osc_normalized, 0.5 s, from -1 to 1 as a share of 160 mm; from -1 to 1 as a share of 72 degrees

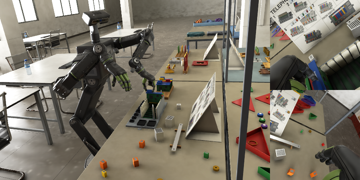R 380 -452 338, 0 0 -100, 94 -34 0, 96, tips 15 -12 123, 21 106 124, 4 106 125, -13 107 122, -28 104 102. L 415 -51 157, -3 -1 -100, -100 -1 3, 21, tips 15 -22 124, 15 -70 125, 6 -45 63, -10 -43 56, -22 -42 51. Base. Camera 855 -1504 756, -33 87 -36, 94 32 -10

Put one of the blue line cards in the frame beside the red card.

[-0.003, 0.000, 0.001, 0.000, 0.000, 0.000, -1.00, 0.000, 0.000, 0.000, 0.000, 0.000, 0.000, 0.000, 0.000, 0.000, 0.000, 0.000, 0.000, 0.000, 0.000, 0.000, 0.003, -0.003, -0.247, 0.000, 0.003, -0.001, 0.87, 0.000, 0.000, 0.000, 0.000, 0.000, 0.000, 0.000, 0.000, 0.000, 0.000, 0.000, 0.000, 0.000, 0.000, 0.000, 0.000, 0.000, 0.000]
